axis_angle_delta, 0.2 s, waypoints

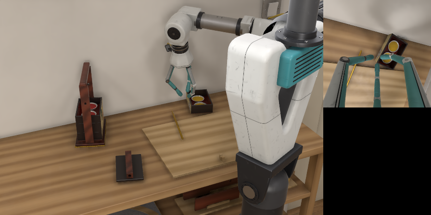R 594 -390 87, 7 -23 -97, -65 -74 13, 23, tips 0 -18 199, 15 9 199, -16 9 199. Base. Camera -393 725 878, 61 -61 -50, -71 -70 -1

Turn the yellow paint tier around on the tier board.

position: 0.0 -2.4 -0.5; rotation: -0.96 0.26 -0.04 1.9; gripper: 2.4; thumb: 0.0 0.0 0.0; index: -0.1 -0.1 0.0; middle: 0.0 0.0 0.0
